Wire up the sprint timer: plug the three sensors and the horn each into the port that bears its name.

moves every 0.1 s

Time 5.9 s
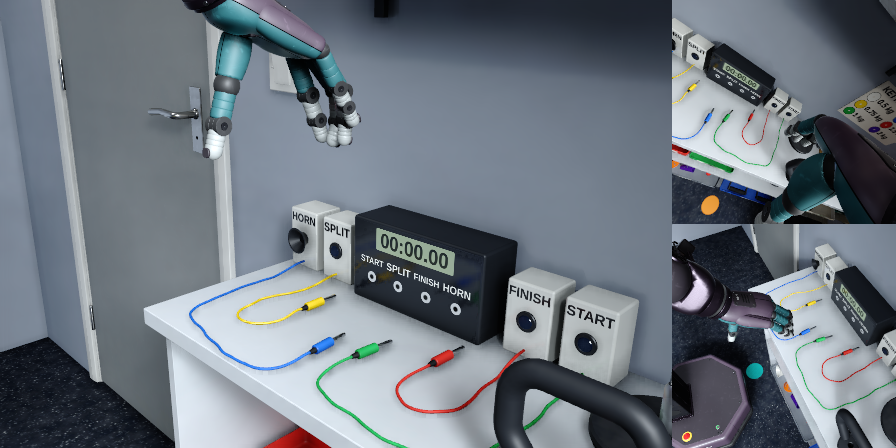C518 R484528402500600500581500559096t515488623i521606624m504606625r487607622l472604602e389434400

R499500500
Rm500498500
Ri498500500m500481499r500489501l500498501
Ri496500500m500456485r500458494l502476507
Ri495500500m502444462r502436467l506446496
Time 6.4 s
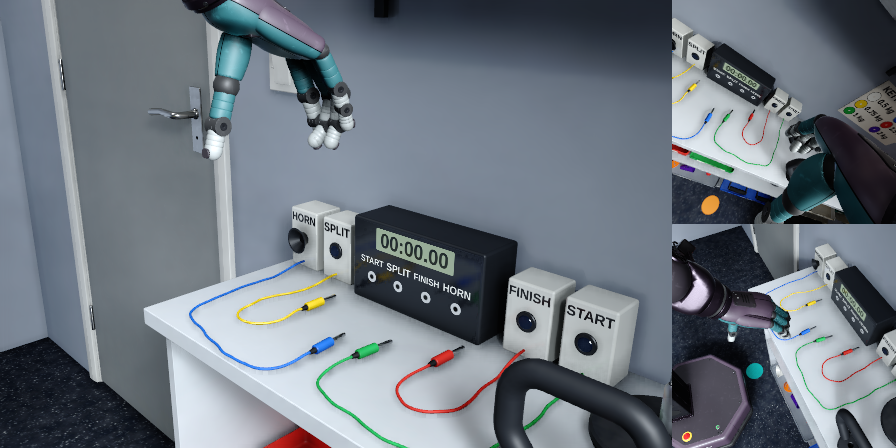C518 R484528402500600500581500559093t515488623i519606624m504586623r487592623l472599605e389434400

Ri496500500m502457456r503447447l507438468
Rm502480467r502475452l504460454
hold
Rm500498493l501500485
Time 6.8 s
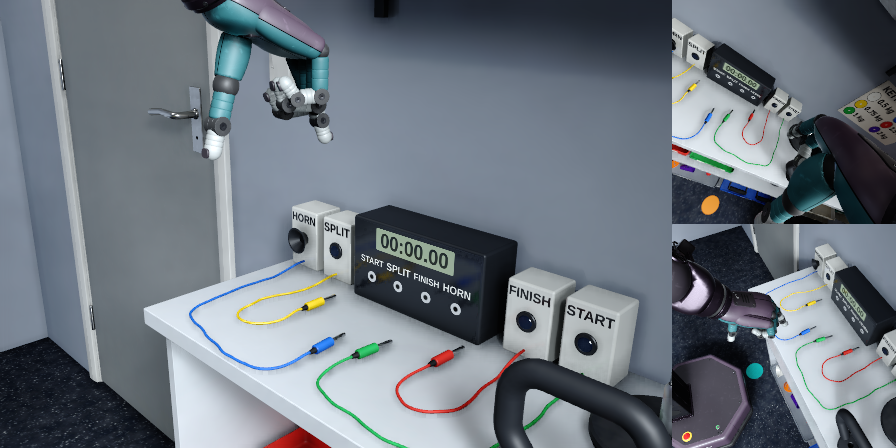C518 R484528402500600500581500559072t515488623i515605624m506543578r490540568l478539564e389434400

Rt500501501i500498501m500500495r500500498l501500494
R501502501501502500500t500512501i500483501l501500496
R504506504502505500500i500484501
R507512508503510500500t500514501i500487500
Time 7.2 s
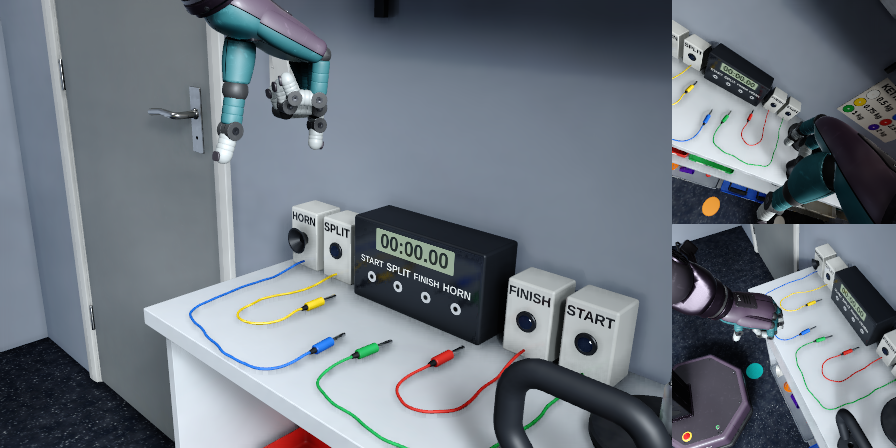C518 R485529403500600501583499556053t515498626i515590625m506543574r490540567l479539560e389434400

R510518512505515499500i500489500
R513523515506519499500t500505498i500487500
R514526517506520499500t500509499i500487500
R515527517506520499500t500511500i500495500
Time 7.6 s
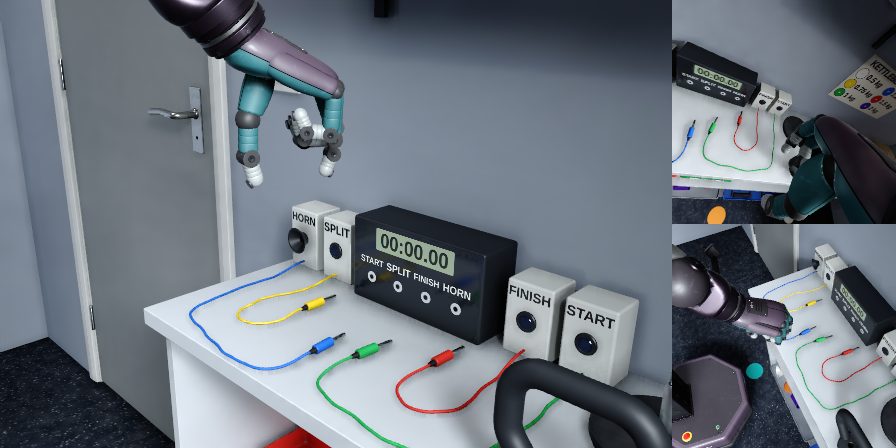C518 R489536407501600507592496539039t515506624i515577625m506543574r490540567l479539560e393435398

R515526517506520499500t500512500i500495500
R515526516507520499500t500507500i499500500
R514527516507520499500t500508499i500489498m500500499r500500498l500500499
R513528516506520499500t500503500i500498500m500500501r500500499l501500500
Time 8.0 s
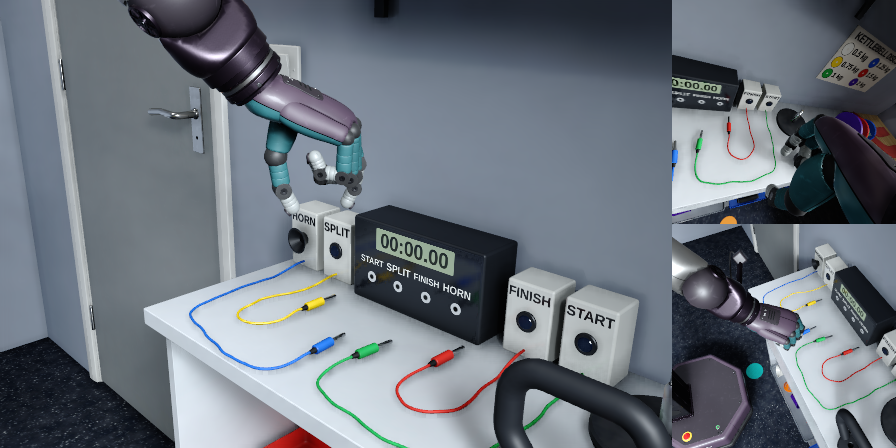C518 R495546413505599514599493516026t515518624i515573625m506543574r490540566l479539560e401437395

R513528516506520499500t500503500m500500501
R513528517506520499500t501507499i501494499m500501500
R514528516506520499500t501519496i502481495m500500497r500501498l500500498
R514527516506520499500t500504500i500496500m500501500r500501500l499500500
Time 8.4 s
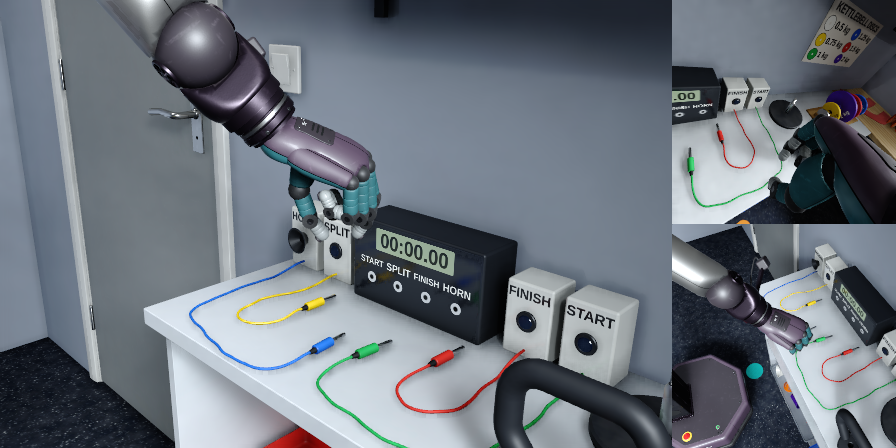C518 R501557420510597521599492488006t516530622i517560623m506544572r490540565l479539559e412443388

R514526518506520499500t499495502i499508502m500500501r500500501e538527480
R514525518506520498500l500500501e538529485
R514525517506520499500i499508501e538530490
R514526516507520499500t500498500e538530497
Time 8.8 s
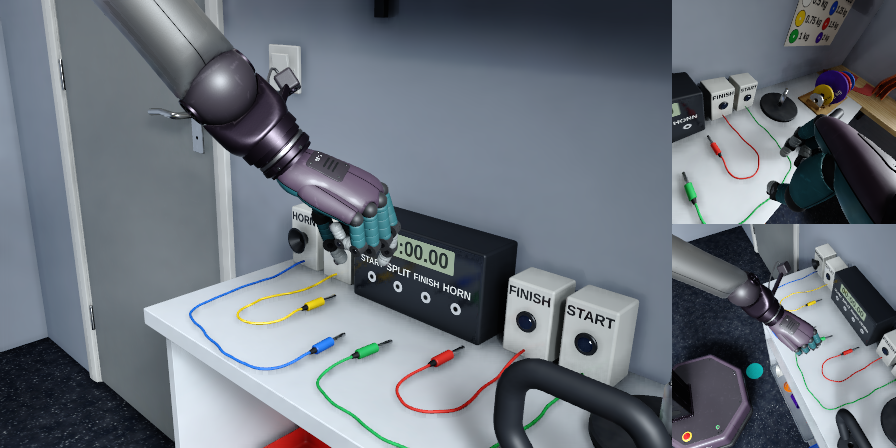C518 R505565425516596524594493467021t515522625i515571626m506544574r490540566l478539559e425452383

R514527518507520499500e539532502
R514528518506520499500
R514527516506520499500
R513527515506520499500
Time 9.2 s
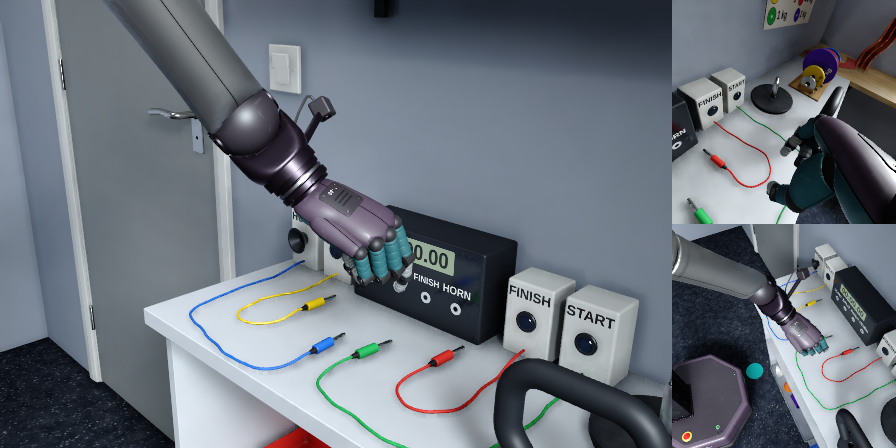C518 R511575431523593527583496444022t515522625i515573626m506544574r490540566l478539559e438463384

R513527515506520499500
R511524514506518499500
R509519512504515499500
R505512508503510499500
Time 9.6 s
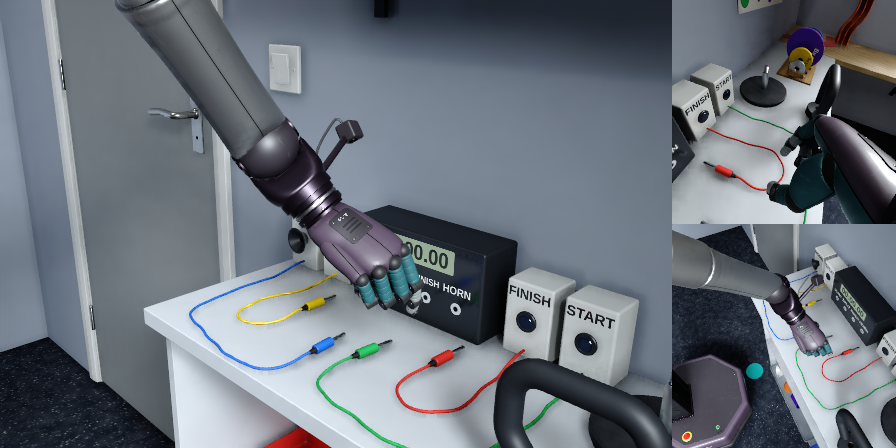C518 R516584436531591528567500426022t515522625i515573626m506544574r490540566l478539559e448473389

hold
hold
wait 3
R499498500
Re500501497
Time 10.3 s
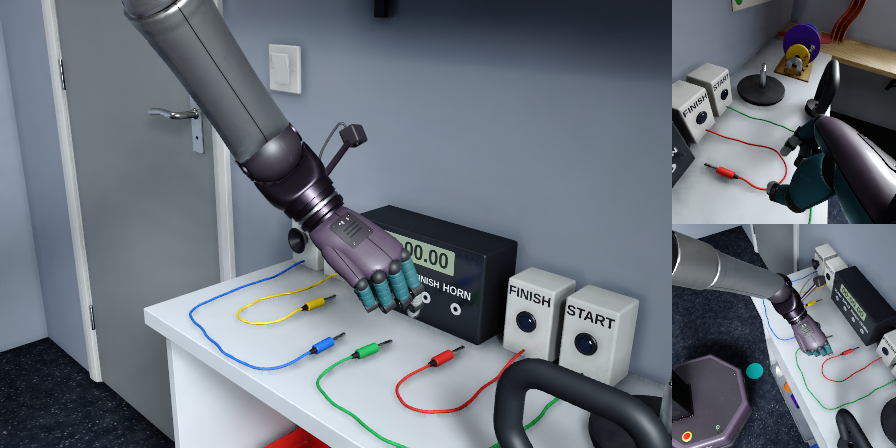C518 R517585437532591528566500424022t515522625i515573626m506544574r490540566l478539559e449475390

hold
hold
hold
R501503502t500501500i500498500
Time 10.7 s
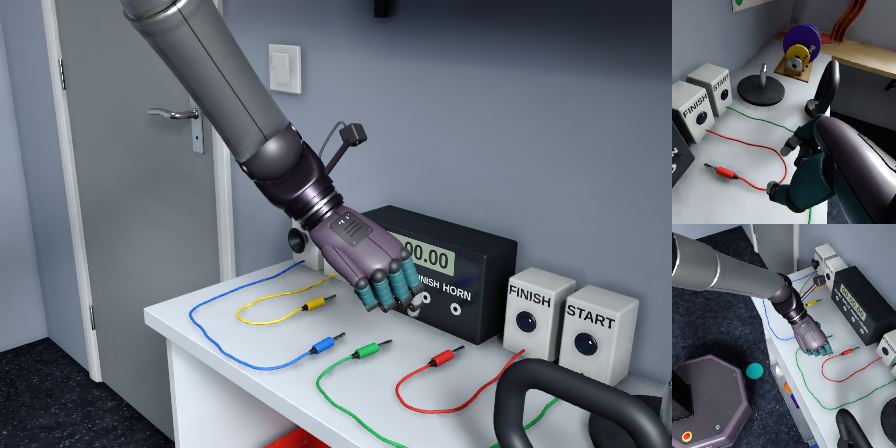C518 R517585437532591528566500425022t515522625i515573626m506544574r490540566l478539559e449475390

R504508506
R510515511
R514521515
R517524516
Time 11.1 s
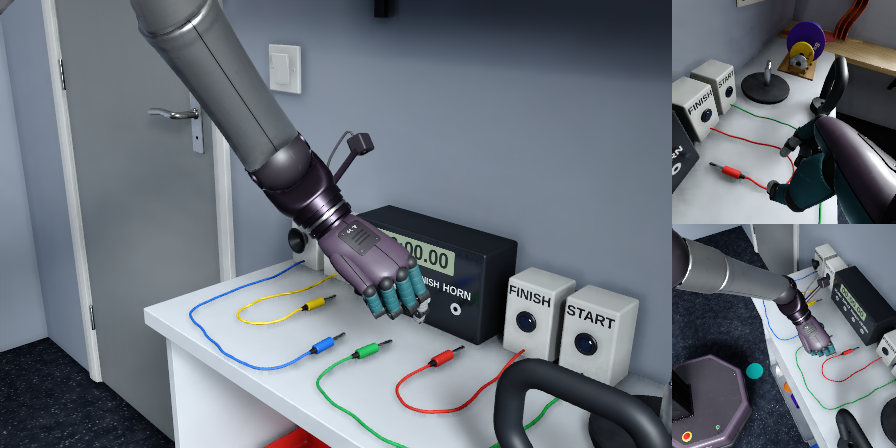C518 R519588439532591528566500425020t515522625i515571626m506544574r490540566l478539559e453480392

R517525516
R518524517500499500500
R518524518
R518524517e513530515
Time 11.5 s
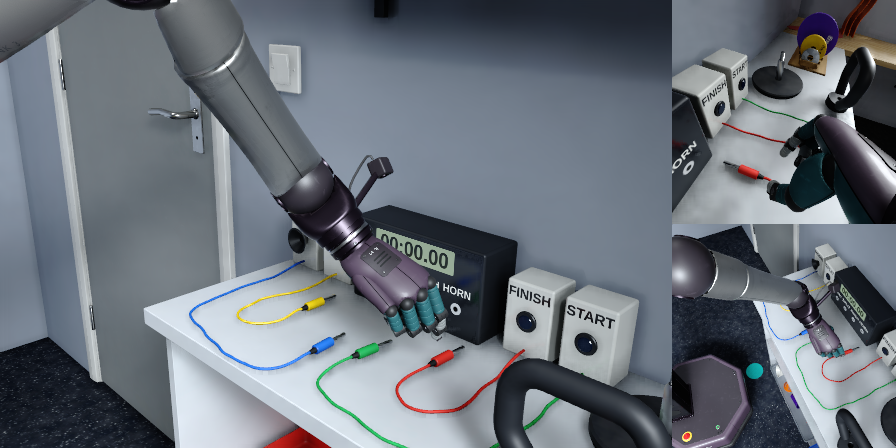C518 R527598446531591528566500425020t515522625i515571626m506544574r490540566l478539559e458489398

R517524516
R514520513
R510515510
R505508506
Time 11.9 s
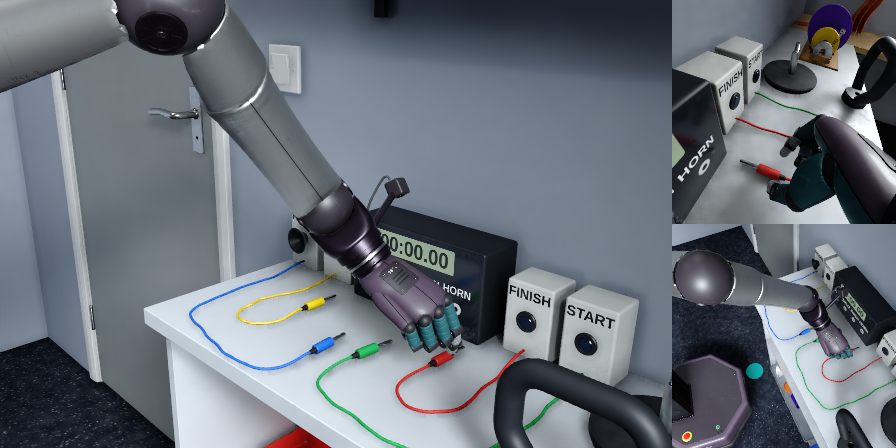C518 R532606451531591528566500425020t515522625i515571626m506544574r490540566l478539559e462498403

hold
hold
R499499500
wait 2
R500500501
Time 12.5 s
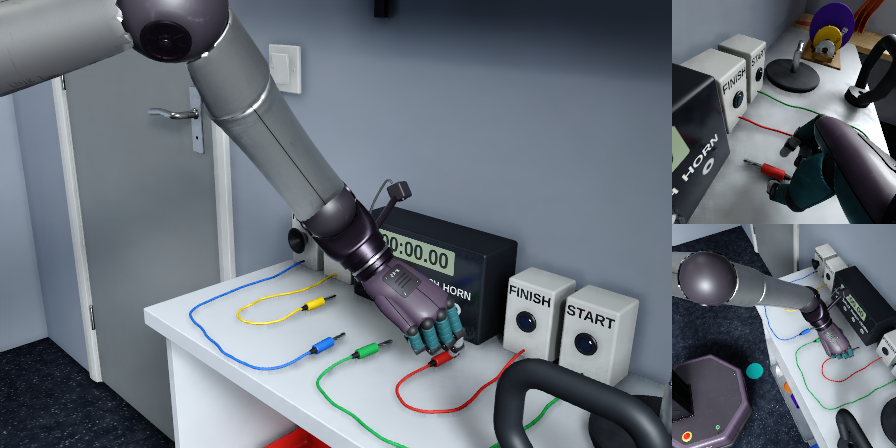C518 R533607452531591528566500425020t515522625i515571626m506544574r490540566l478539559e462499404

R501502501
R502505502
R502507502
R501508502
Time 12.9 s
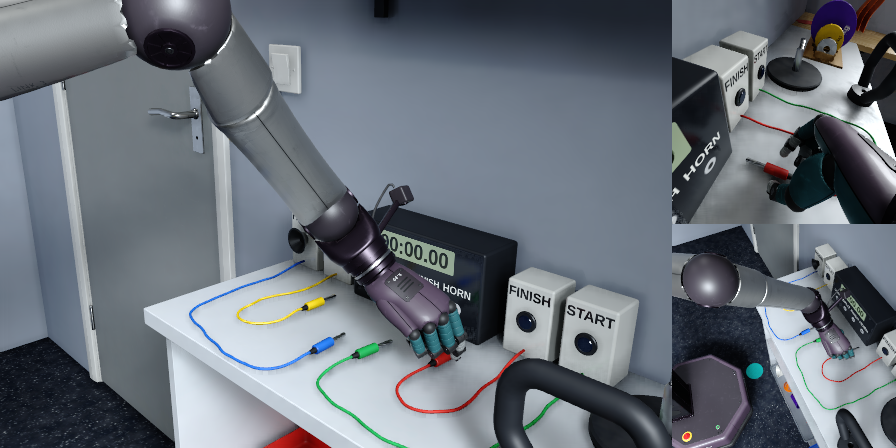C518 R534609452531591528566500425020t515522625i515571626m506544574r490540566l478539559e462501404

R501507501
R501506500
R501505500
hold
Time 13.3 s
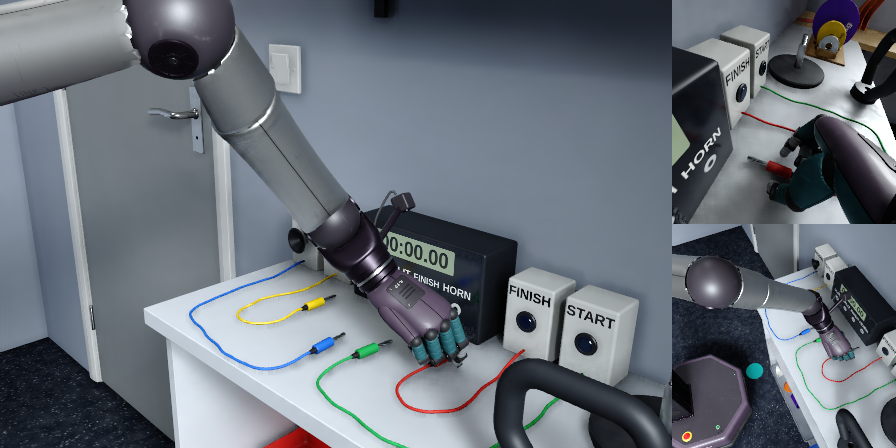C518 R534611453531591528566500425020t515522625i515571626m506544574r490540566l478539559e463503405

hold
R499499500500500499500
hold
hold
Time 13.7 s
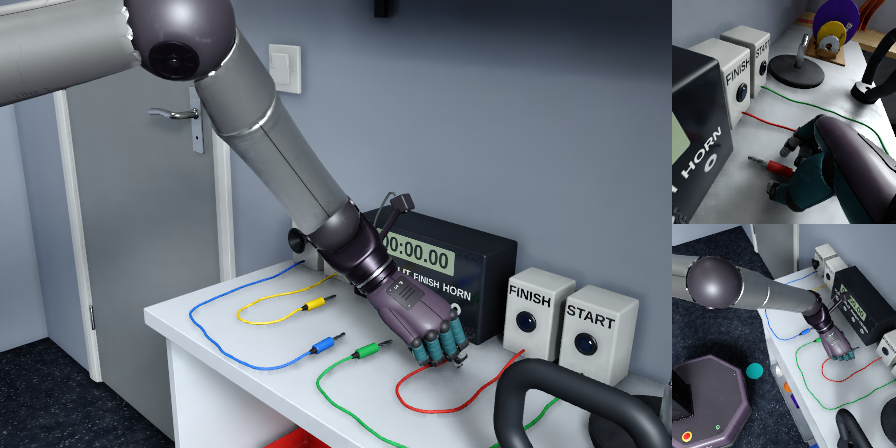C518 R534611453532591528566500425020t515522625i515571626m506544574r490540566l478539559e463503406

hold
R498500499t500505500i500494500
R498501499
R498501499t500505500i500494500
Rt500505500i500494500
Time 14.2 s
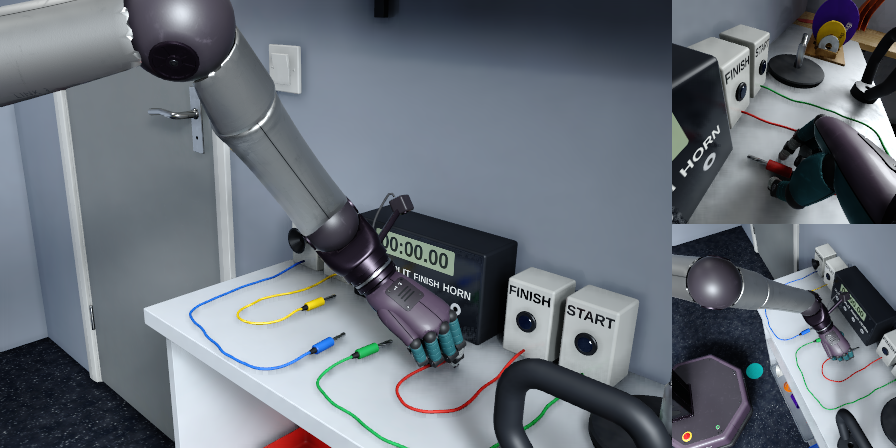C518 R534612453532591528566500425013t515527625i516566626m506544574r490540566l478539559e463504406

Rt500505500i500494500
Ri500494500
Rt499505500i500494500
Rt499505500i500494500
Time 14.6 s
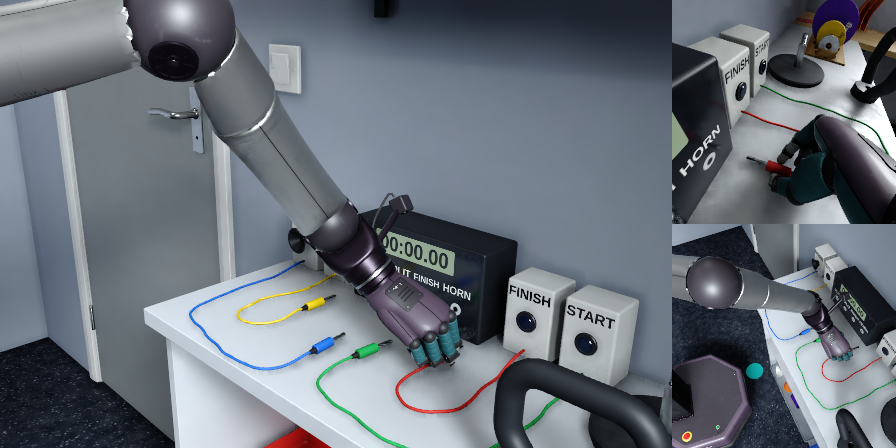C518 R534612453532591528566500425006t516531625i516560626m506544574r490540566l478539559e463504405

Rt499506500i501493500
Rt500506498i501493498
Rt501516494i503483493m500500498r500500498l501500498
Rt502526489i505474487m500500497r500500497
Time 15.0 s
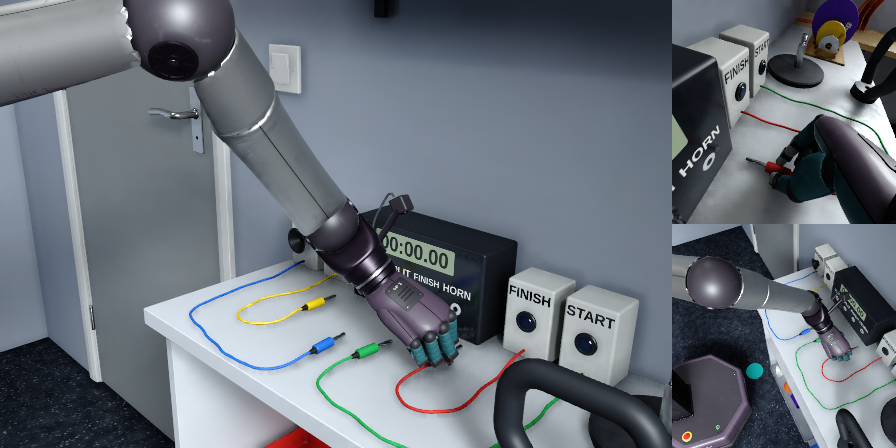C518 R534612453532591528566500425003t516533625i516556626m506544574r490540566l479539559e463504405

R499498499t502522491i504479490l501501497
R499495499t501514495i502488495m500500497r500500497
R499491499m500500497r500500497l501500498
R498488499m500500497l500500498
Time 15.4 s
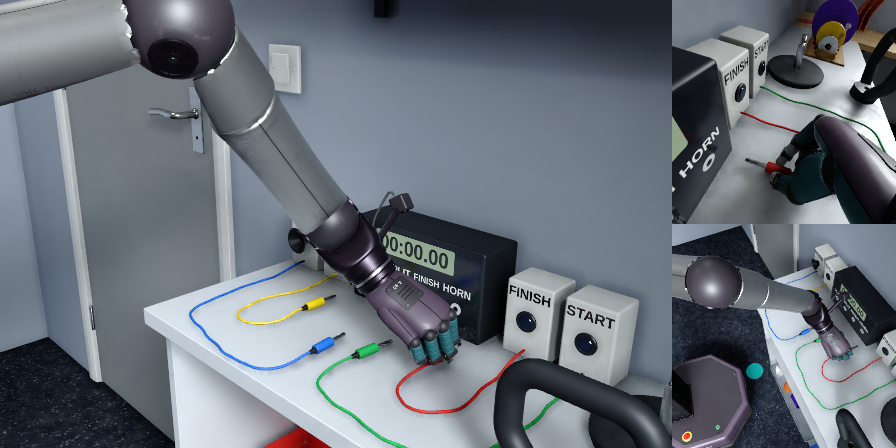C518 R534611452532591528566500425002t515533624i516556625m506544570r490540563l479540556e463503405

R497487499m500500497r500500497l500500498
R497487498
R498489499m500500497r500501497l500501498
R499491499
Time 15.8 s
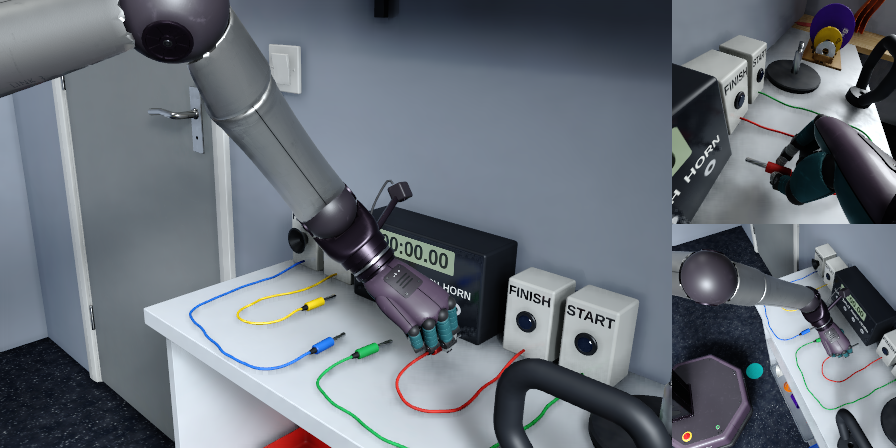C518 R534606452532591528566500425002t515533624i516556625m506544567r490540559l479540554e462499404

R499495500m500500497r500501498l500501498
hold
R499498500m500501498r500501498l500501498
hold
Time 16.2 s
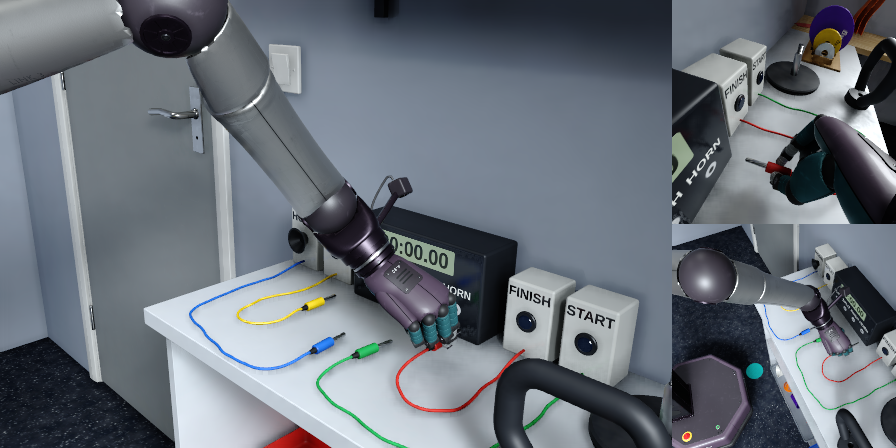C518 R533605452532591528566500425002t515533624i516556625m506544564r490541557l478541552e462498404

hold
Rm500500499r499502499
hold
R497499502
R494498506498500498500
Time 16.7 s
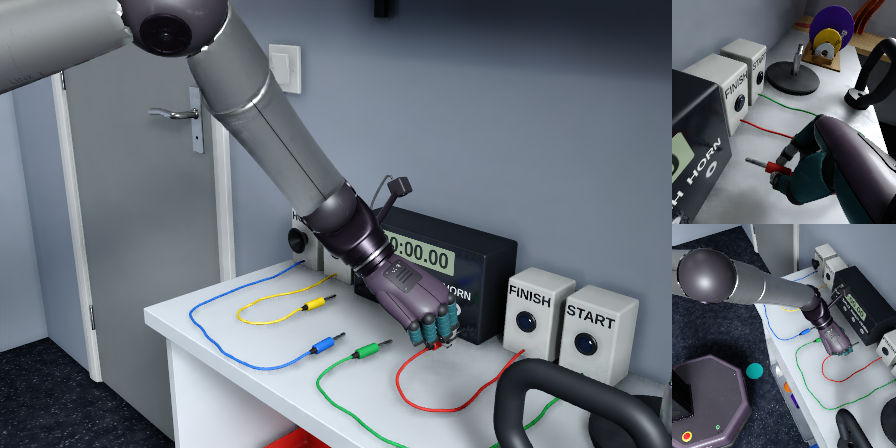C518 R533605452532591528566500425002t515533624i516556625m506545563r490543556l478542551e462498404

R490497512496500497500
R487496516495500495500e502503518
R485496519494501494500e501502521
R484496521494501493500e501504524
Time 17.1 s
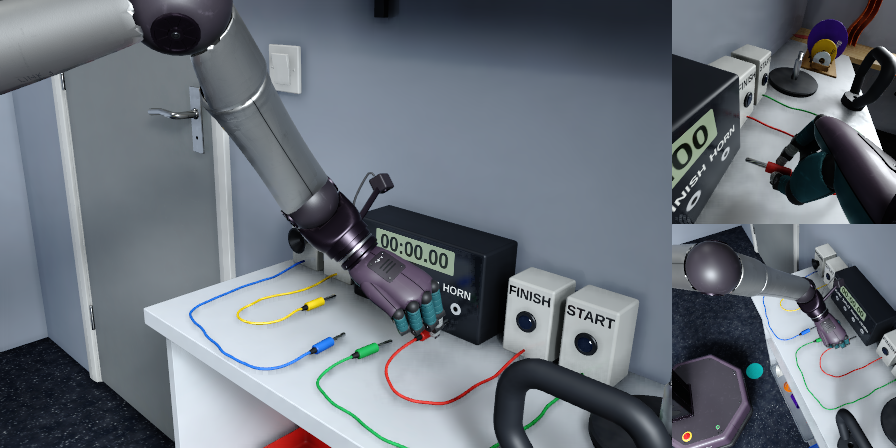C518 R529604458537590522566491425002t515533624i516556625m506545563r490543556l478542551e462498409

R484496522493501493500t502514496e501506528
R484496523493501493500
R484496523493501494500
R484497522494501494500
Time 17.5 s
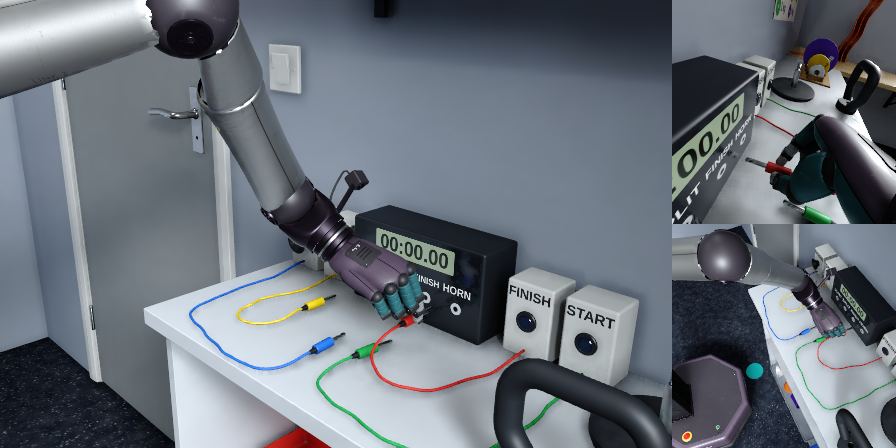C518 R524603466544589514564480426003t515533624i516556625m506545563r490543556l478542551e462500419

R486497519495500494500
R489498515496500495500
R493498510497500497500
hold
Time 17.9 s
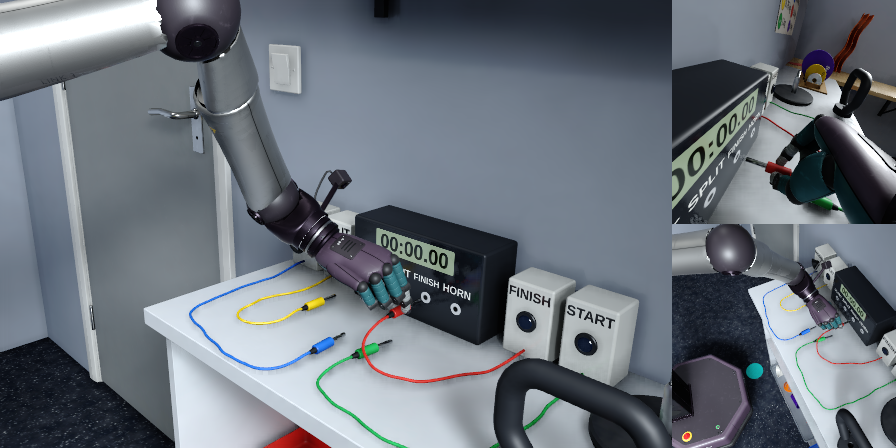C518 R521602470549587510563473427003t515533624i516556625m506545563r490543556l478542551e462501426

hold
hold
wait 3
R500500499t503514496i502488496
hold
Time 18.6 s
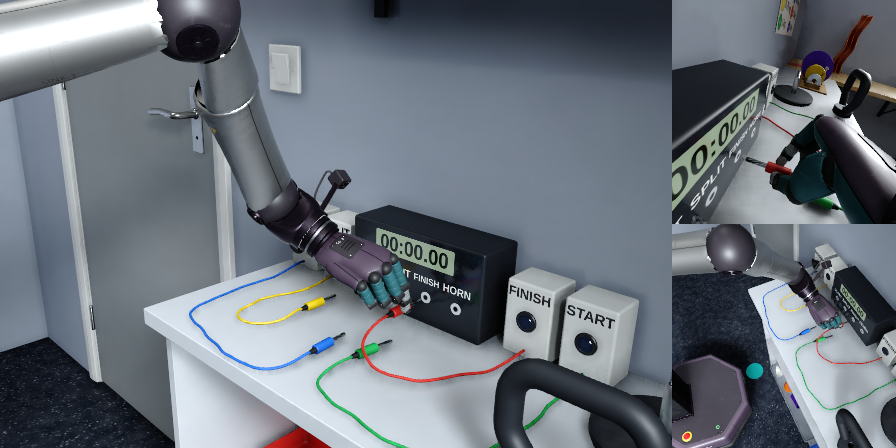C518 R521602471549587509562473427003t516533624i516556626m506545563r490543556l478542551e462501427

hold
hold
R500499500
R501499501
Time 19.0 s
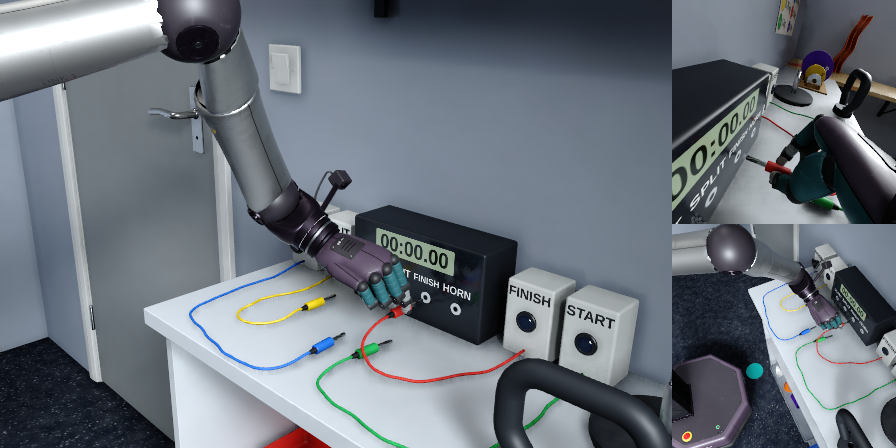C518 R522602471549587509562473427002t516533624i516556626m506545563r490543556l478542551e462501427

R502499502
R502499503
hold
hold
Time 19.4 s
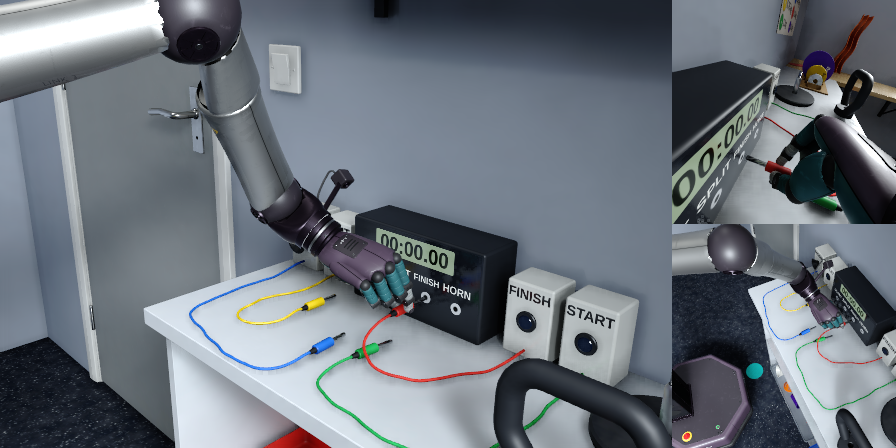C518 R522602472549587509562473427002t516533624i516556626m506545563r490543556l478542551e462502428

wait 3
R500499500
R500499500499499500500
R500499501499498501500
R500499501499498501500
R500499501
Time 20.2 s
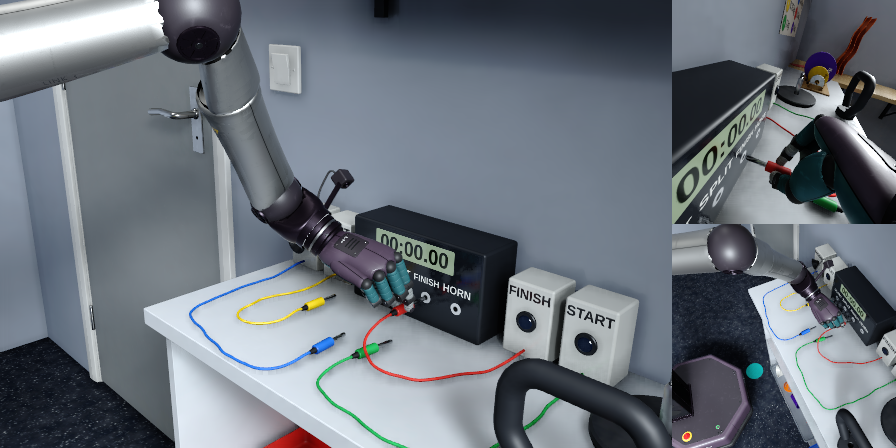C518 R523602472548587509564473428002t516533624i516556626m506545563r490543556l478542551e462502428

R501499501500499500500
R501499502
hold
R501499502
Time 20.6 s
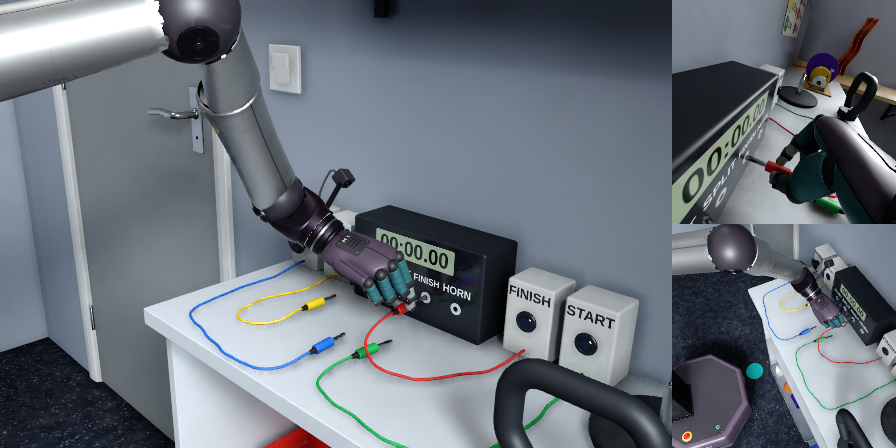C518 R523602473548587510564473429002t516533624i516556626m506545563r490543556l478542551e462502428

hold
R501499502
R501499501
R501499501
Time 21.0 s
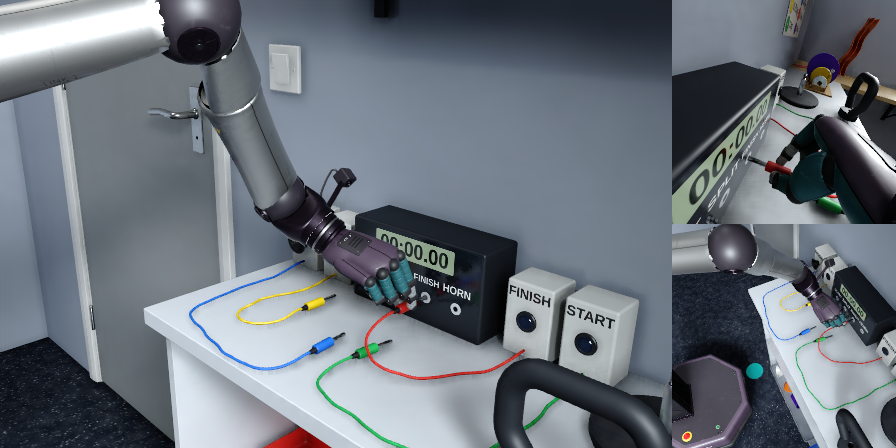C518 R524602473548587510565473429002t517533624i516556626m506545563r490543556l478542551e462502429

hold
hold
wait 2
R500500500
R500500501
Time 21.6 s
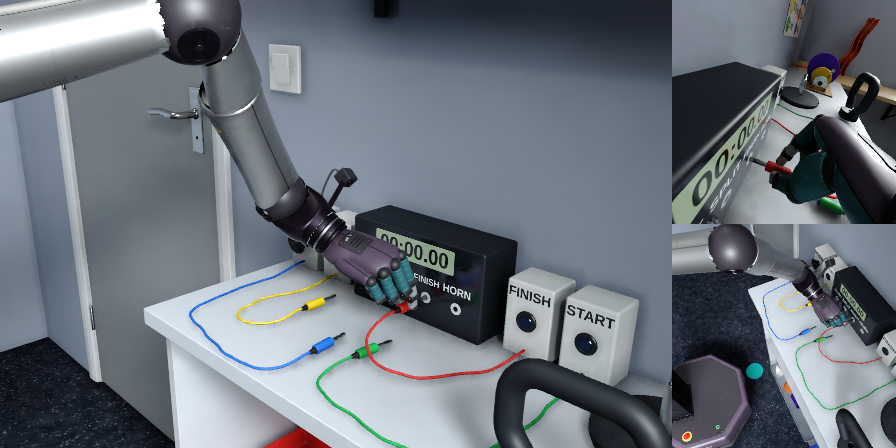C518 R524602474548587510565473429002t517533624i516556626m506545563r490543556l478542551e462502429

R501500502
R503499502
R504499502
R504499502
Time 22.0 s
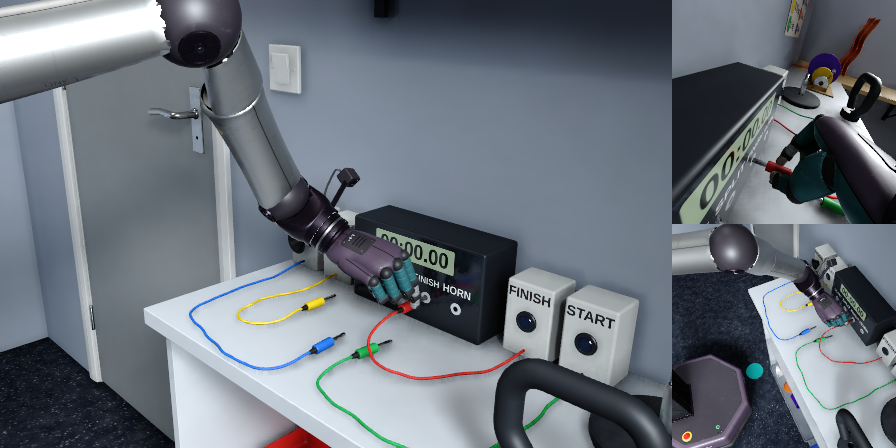C518 R525602474548587510564473429002t516533624i516556626m506545563r490543556l478542551e462503429

R504499503
R504499504t502516495i503484494
R504499504t503518494i504481492
R504499505t504521492i504479490
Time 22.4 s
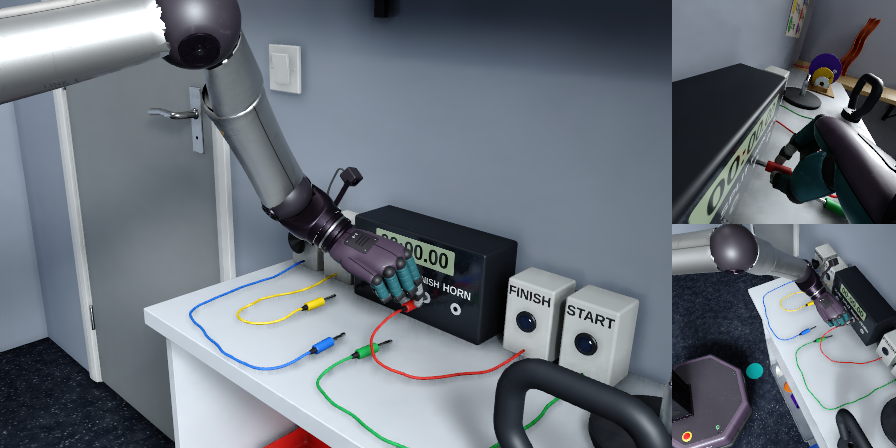C518 R526602475548587509564473428002t517534624i521556626m506545563r490543556l478542551e462503430

R504499505t504523491i503476488
R504499505t503527489i500474487
R504499505t505528488i503474487
R504499505t507528488
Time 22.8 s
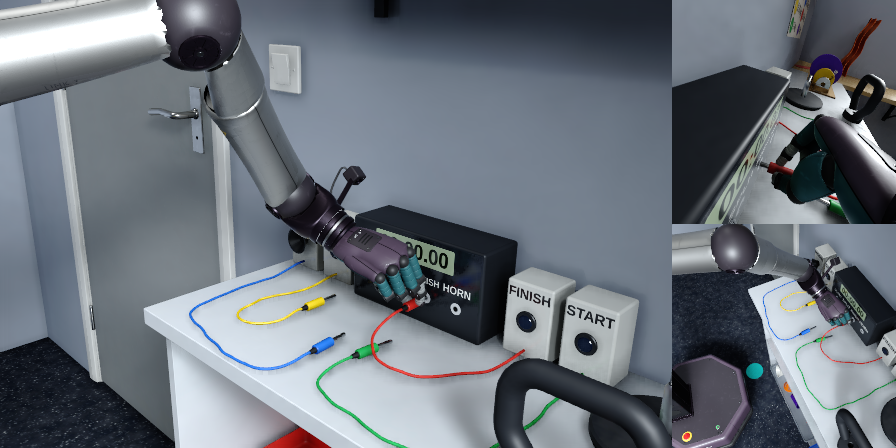C518 R527602476548587509564473428001t513534624i516555625m506545563r490543556l478542551e461504431

R505499506t508528488
R505499506
R505499506
R504500506
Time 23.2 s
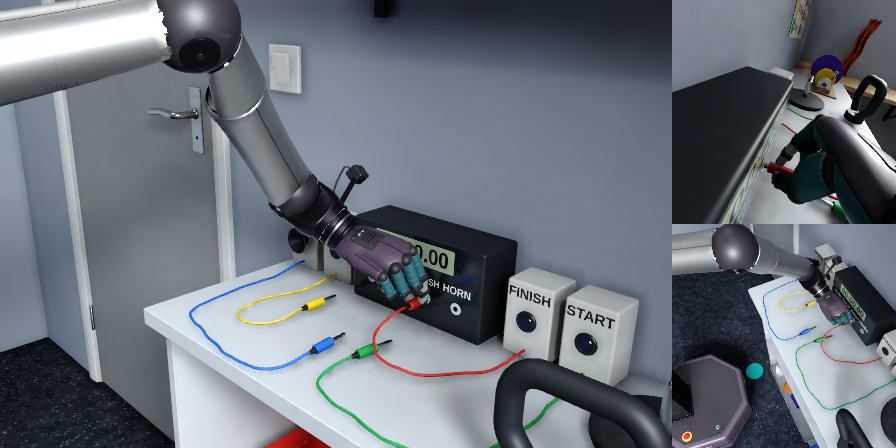C518 R528602477548588509564473429001t514534624i517555625m506545563r490543556l478542551e461505432

hold
hold
R501499502
Rt509527488
hold
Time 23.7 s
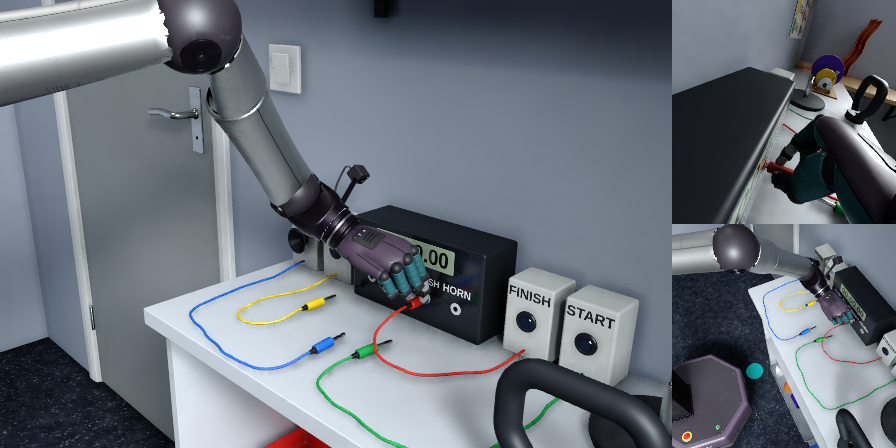C518 R529602478548587509564473428001t514534624i517555625m506545563r490543556l478542551e461505432

hold
Rt509534483i506468482
R502499502t510535482i507467481
R502499503
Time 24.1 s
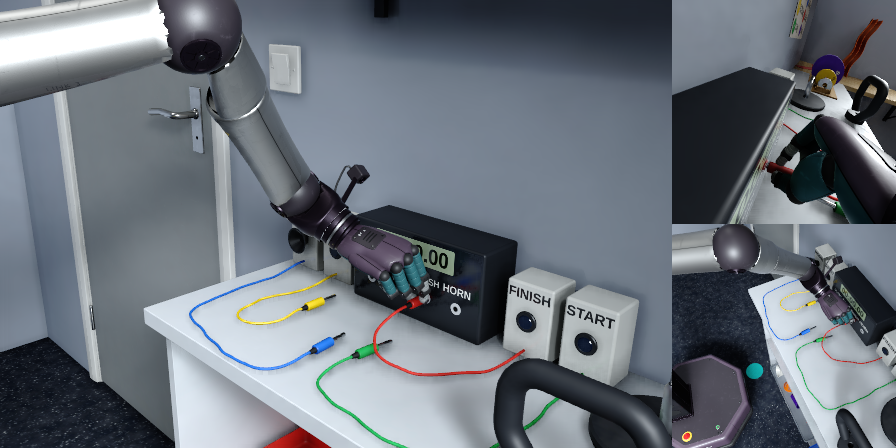C518 R529602478548587509564473429000t515535624i516555625m506545563r490543556l478542551e461505432

R503500503t510535482
hold
R502501503
R502500503
hold
hold
R503499503
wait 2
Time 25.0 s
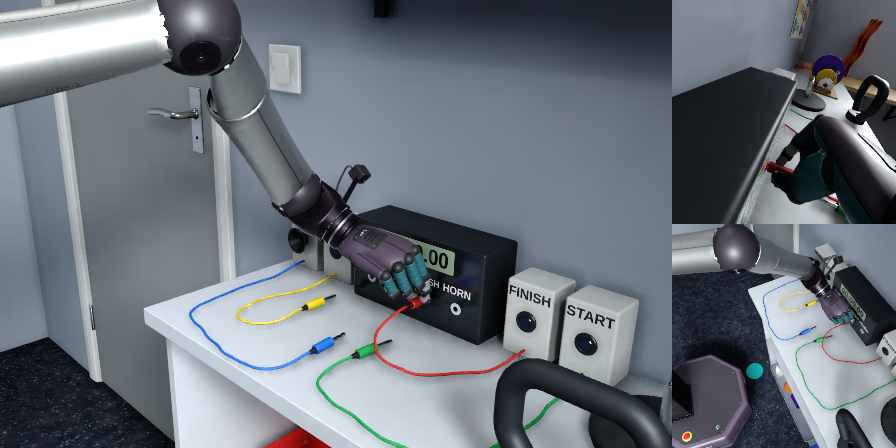C518 R529602478547588509564473429000t514535624i516555625m506545563r490543556l478542551e461505432

hold
R502499502
R501499502
R500499501t511535482
R499499500
R499500499
R498500498
hold
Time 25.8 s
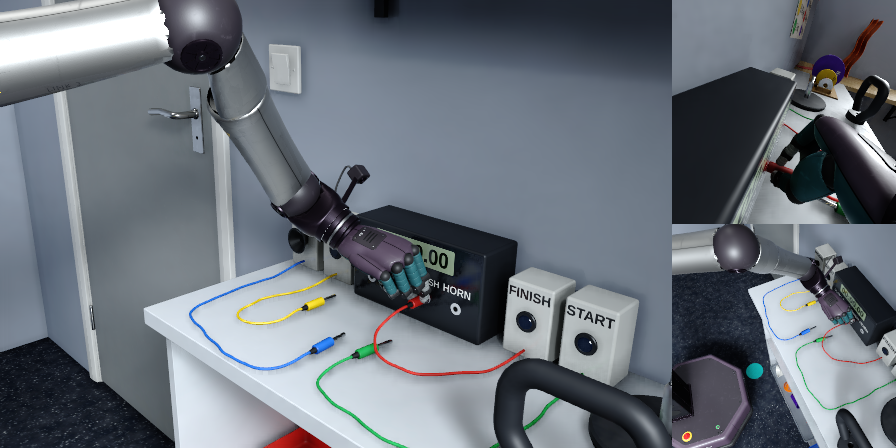C518 R529602478548587510565472429000t516535624i516555625m506545563r490543556l478542551e461505432

R498500498
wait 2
R498499498
R497499498
hold
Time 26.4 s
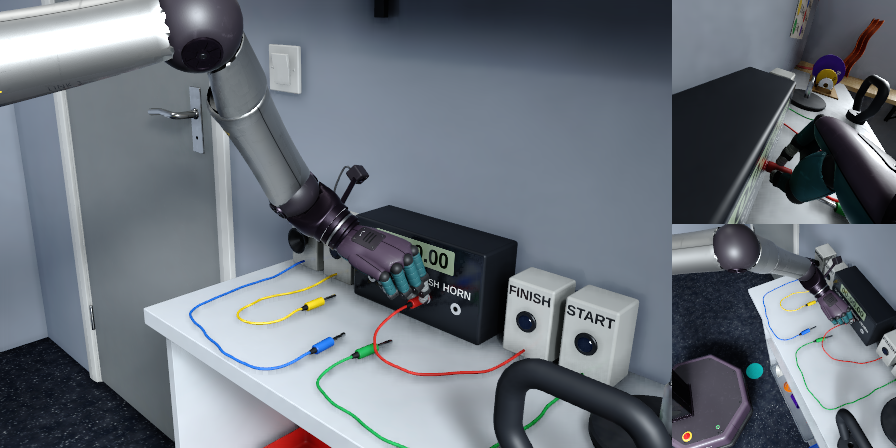C518 R529602478548587510565473429000t517535624i516555625m506545563r490543556l478542551e461504432

hold
R498499499t506527488i505474487
R499499499t502510497i501491497
Rt500499500i500501500
Rt500497500i499503500
Rt500495500i499505500
Rt500488499i499514499m500499505r500498504l500498504
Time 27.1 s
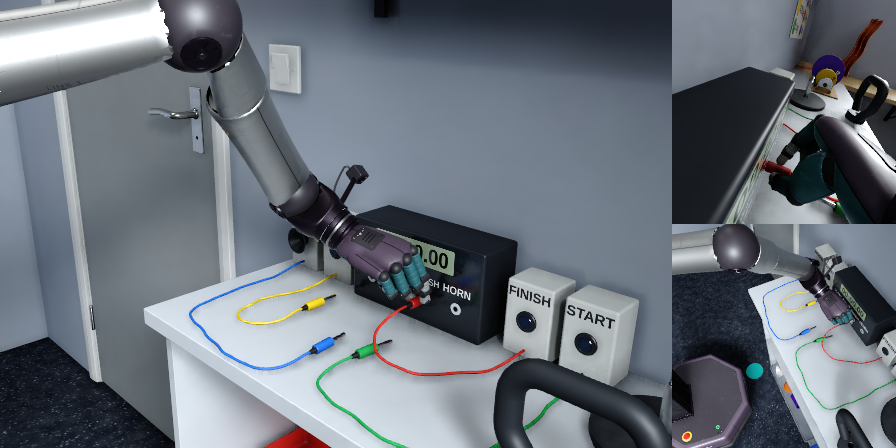C518 R528602478548587510565473429006t517531624i516558626m506545563r490543556l478542551e461504432

Rt499490500m500499504l500499503
Rt499495500i500509500m500499508r500498507l501498506
Ri500502500m500500504r500500504
Rm500500506r500500504l500500503
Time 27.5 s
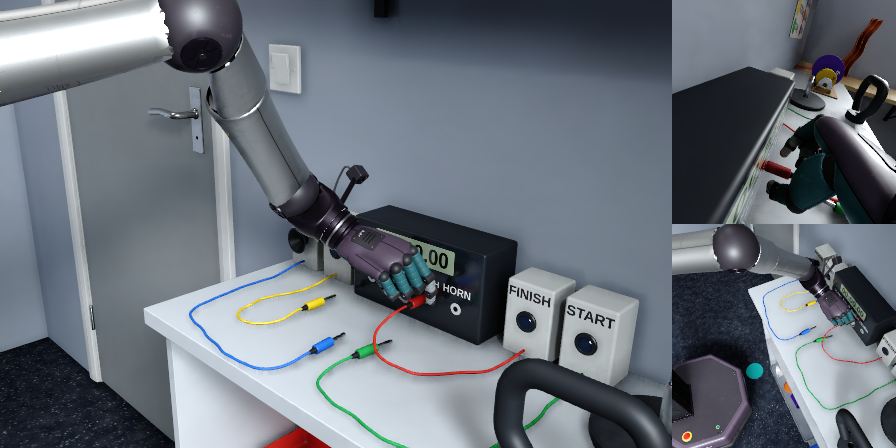C518 R528602478548587510565473429020t516522624i515571625m506544569r490541561l478540555e461504432

R498494500i500499500m500499503l500500502
R496489499m500500503r500500502
R492483498m500500502r500500502l501499502
R489482496l501500501
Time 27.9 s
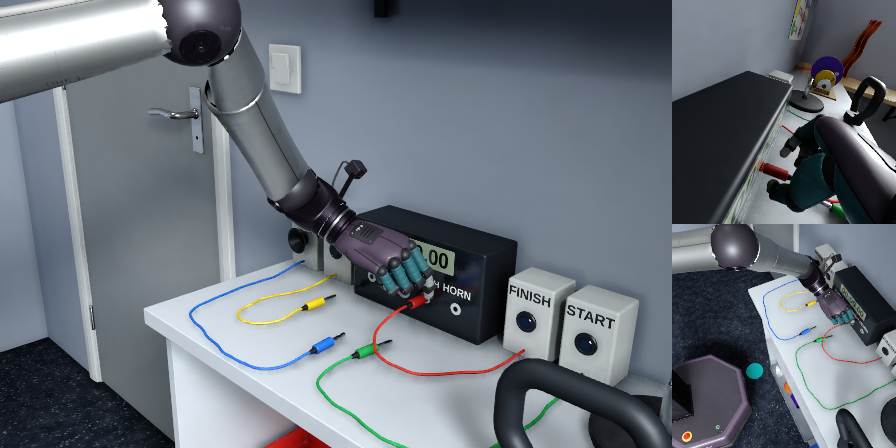C518 R528600478548587510565473429019t516523624i515570625m506543573r490541564l478540558e461502431

R487486494502501502500r500499501l501500501e500488489
R486493491504501504500
R486498487505502505500
R485500484506502505500
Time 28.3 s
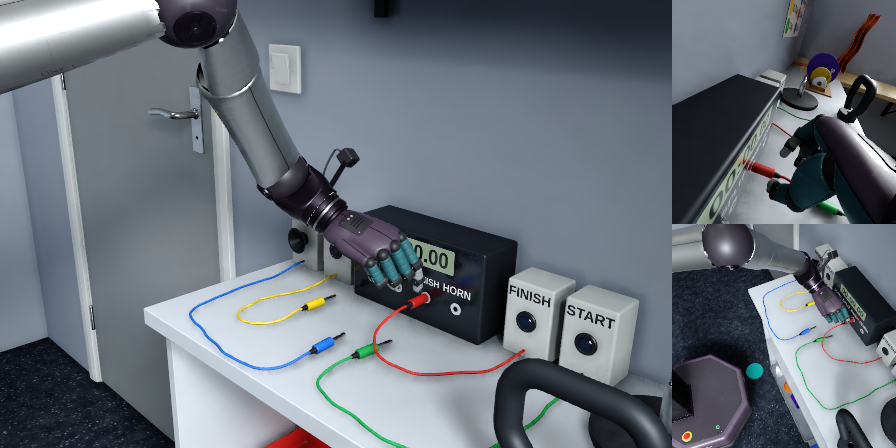C518 R523596476546588512564476427019t516523624i515570625m506543574r490540566l479539559e461497426

R484500482506502505500
R482500480507502506500
R481500478507502506500
R481500476507502506500
